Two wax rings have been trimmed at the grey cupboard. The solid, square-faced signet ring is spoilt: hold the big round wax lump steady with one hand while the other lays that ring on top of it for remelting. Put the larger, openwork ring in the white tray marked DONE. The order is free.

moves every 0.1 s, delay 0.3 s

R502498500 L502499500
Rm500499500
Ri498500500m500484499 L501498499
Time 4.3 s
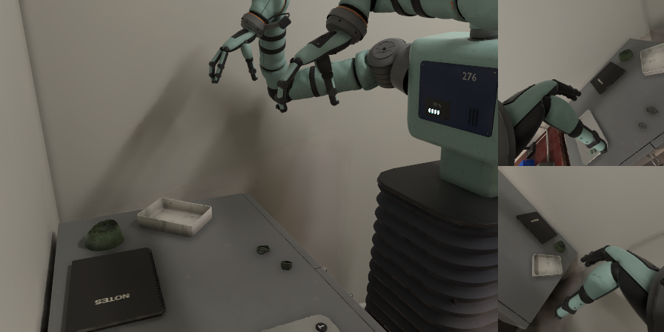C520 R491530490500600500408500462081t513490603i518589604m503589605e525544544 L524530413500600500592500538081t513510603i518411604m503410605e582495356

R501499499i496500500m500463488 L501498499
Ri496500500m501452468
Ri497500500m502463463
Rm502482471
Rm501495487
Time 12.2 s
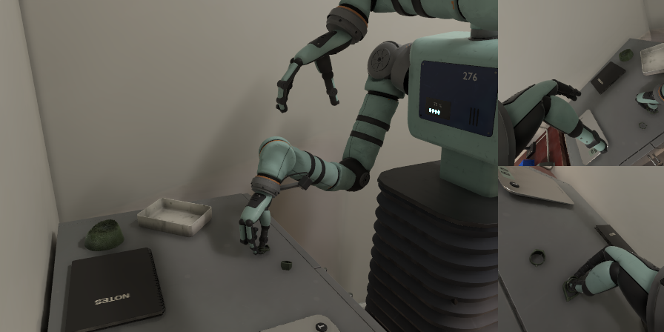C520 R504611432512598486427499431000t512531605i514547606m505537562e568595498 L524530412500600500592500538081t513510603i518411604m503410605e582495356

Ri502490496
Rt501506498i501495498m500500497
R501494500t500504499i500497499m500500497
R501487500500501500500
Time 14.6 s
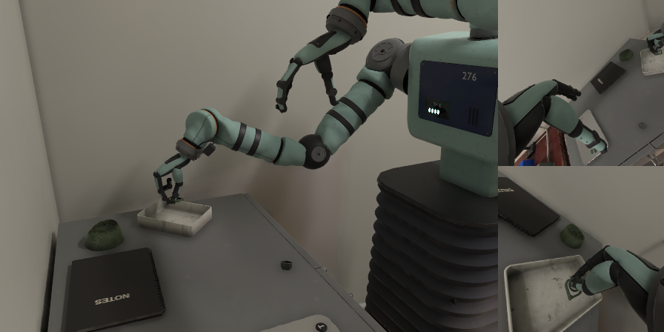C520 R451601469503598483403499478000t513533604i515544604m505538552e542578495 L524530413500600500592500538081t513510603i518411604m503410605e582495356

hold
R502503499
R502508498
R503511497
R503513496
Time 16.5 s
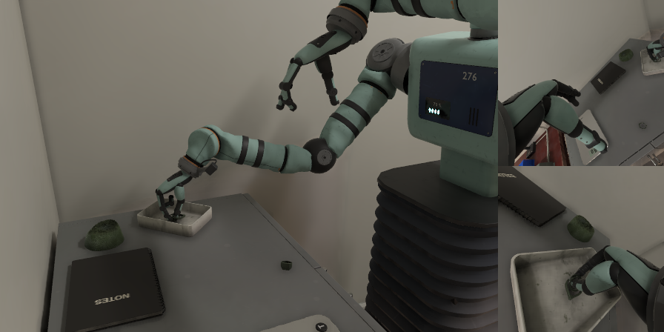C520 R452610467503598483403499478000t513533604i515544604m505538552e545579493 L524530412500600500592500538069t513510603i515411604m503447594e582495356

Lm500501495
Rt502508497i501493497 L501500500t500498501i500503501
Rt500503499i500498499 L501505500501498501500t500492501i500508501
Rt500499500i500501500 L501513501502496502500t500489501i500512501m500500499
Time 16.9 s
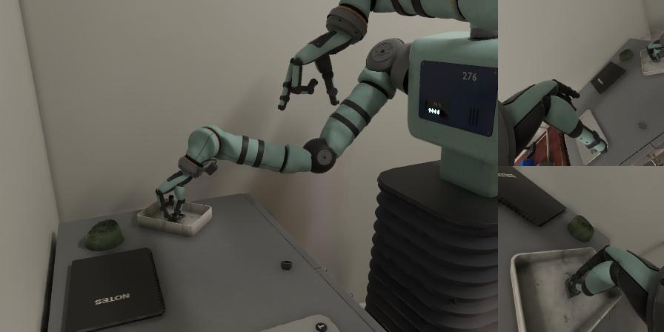C520 R452610467503598483403499478000t514533603i515544604m505538552e545579493 L524530412500600500592500538060t513511603i513412604m505463566e582495356

R500497500t500499500i500501500 L501527501504492504500t500488501i500511500
R499496500t500499500i500501500 L500539501506489506500
R500493501e497496495 L500545501507487507500t500494499i500506499e493529497
R500489502e497496494 L500548502507486507500t500497498i500510499e492533499
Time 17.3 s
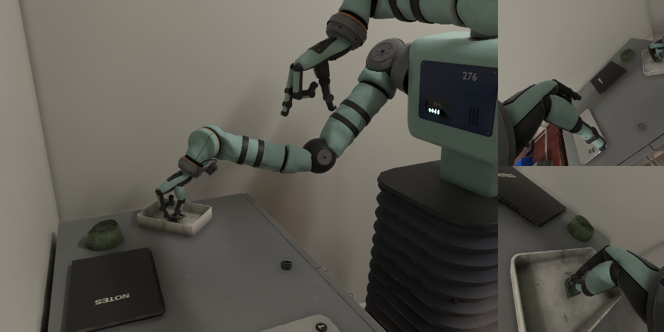C520 R452610467503598483403499478000t514532604i514546605m505538552e544579493 L524535413498600502590501543048t513504604i513423607m505464563e581499355

R501486502498500499500 L500549502507486508500t500493499i500512500
R501483503497499499500 L500549502507486508500t500490500i500512500
R499476505496499499500 L500549502507486507500t500489500i500512500
R498470505494498498500 L501549503507487507500t500489500i500505500e496546505
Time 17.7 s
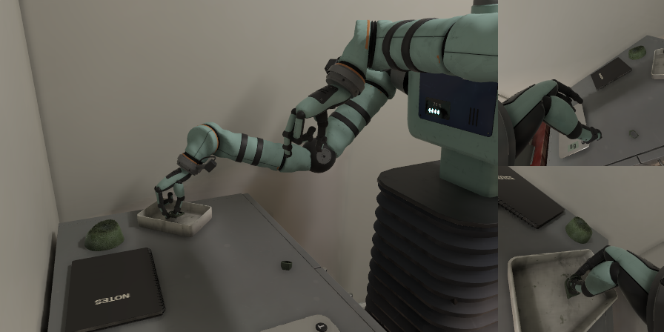C520 R451607467503598482403499478000t514531604i515546605m505538552e544578491 L523556413486598511580504560034t513495605i513433605m505464563e578512355

R495472502491497497500 L500548504508487508500t500490500i500505500e508585505
R492477499489497496500e483481496 L500547502508486508500t500490500i500503500e522608511
R491483496487497495500e482477493 L501542499506487507500t500493498i501511497m500500499e528590516
R490486494485496494500e481475497 L501536500505488507500t500499500i500502500m500499500e526563518
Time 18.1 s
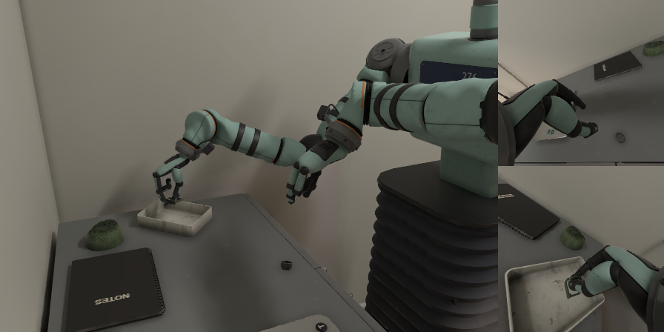C520 R450597469506597475403500475000t514531604i515547605m505538552e539575494 L522578415472595517565505576017t513483605i513444605m505464563e577536357

R489487494484495494500e478471501 L501531501504490506500t500498500i500502500m500499500e523546516
R487488493484495495500e478469505 L501527501503493505500t501484495i502513495m500500498e520535514
R487488493484496495500e477465508 L501522501503495504500t500499500i499498500m500501500e517526512
R489490493486497495500e478464512 L501516500502496503500t500501501i499496501e513519510
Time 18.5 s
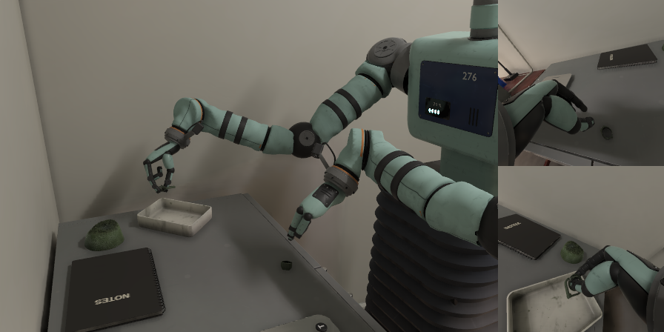C520 R446590466516588456405502470000t514531604i515547605m505538552e531564492 L521597415460589520548502587007t513476604i514450604m505463562e588567364

R492492494490498497500e482469515 L501508500501497502500m500500501e507510506
R496493496494498498500e487477515 Le501503502
R500494498497499499500e493487509
Re498496504
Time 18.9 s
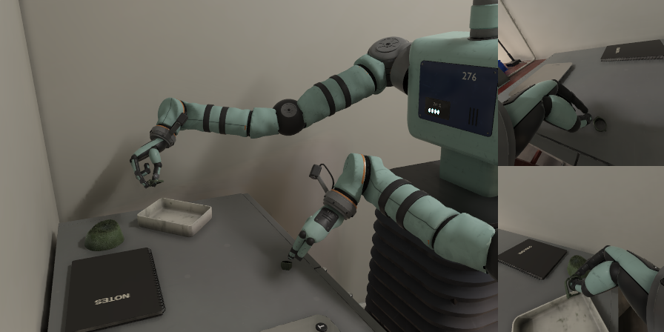C520 R440586462526574438407502463000t514531604i515547605m505538552e522550497 L521606416455587520542501591003t513472604i513450605m505464562e594576369

L501498499
R503499500
hold
hold
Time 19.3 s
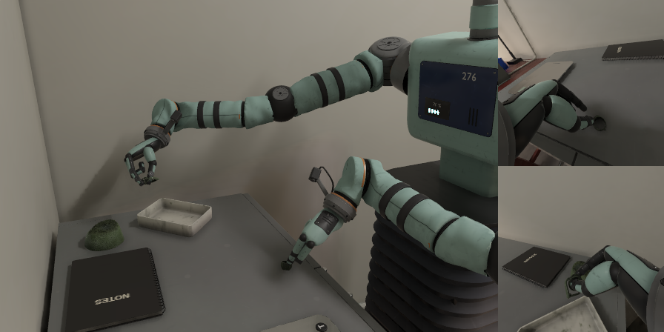C520 R439585461529571436408502461000t514531604i515547605m505538552e520547499 L521606416454587520541501591006t513474605i513448605m505463562e594576369

R504497500 L501498500
L502497500
R504498499 L502497500
hold
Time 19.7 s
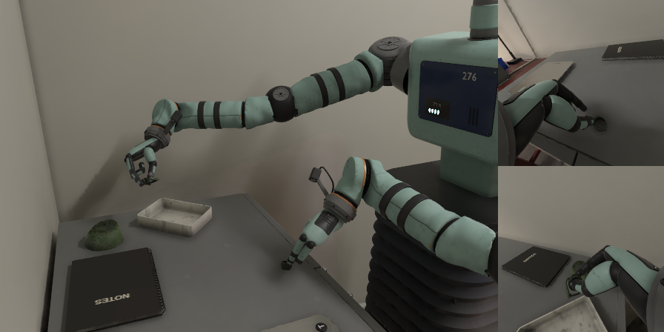C520 R439585461528571436408502462000t514531604i515547605m505538552e521548498 L521606415454587520541501591006t513474605i513448605m505463562e594576369

hold
hold
R505500501502500501500t499502501i499498501m500499510
R508504503505501502500
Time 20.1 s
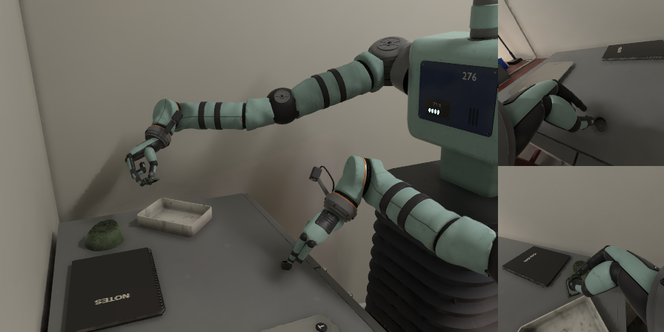C520 R440585461528571436408502462000t514531604i515547605m505538552e521548498 L521606415454587520541501591006t513474605i513448605m505463562e595576369

R513510504509503503500t499503501i500496500
R517514505512503504500t500502499
R520517505514504506500t501507497i502492497m500500499
R520519505515504507500t502512495i502488495m500500497
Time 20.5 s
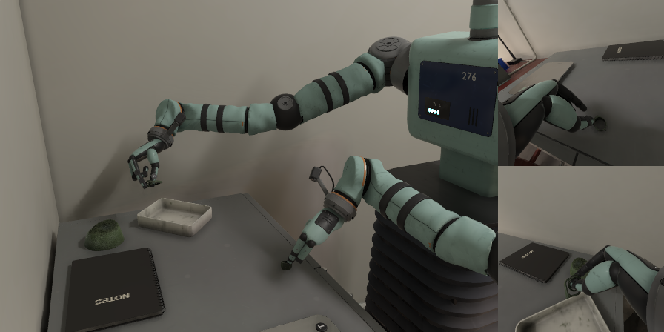C520 R442588462525576441407502464000t513532605i513546606m506537562e525555492 L521606416454587520541501591006t513474605i513448605m505463562e595576369

R517519505516504506500t502513495i502488494
R513519505515504505500t502514495i502488495m500500497
R511519504513503505500m500500497e518517494
R509519502513503505500e517518500
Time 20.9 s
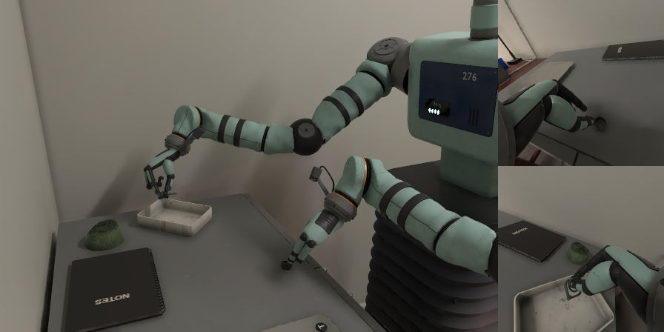C520 R449597465514590458404501471000t513532604i514543605m506537560e537567484 L521606415454587520541501591006t513474605i513448605m505463562e595576369

R507519501513504506500m500500497e516516501
R506518501512503505500e514513502
R505514501509502504500e509509503
R503509501506502503500t505512496m500500498e506506503
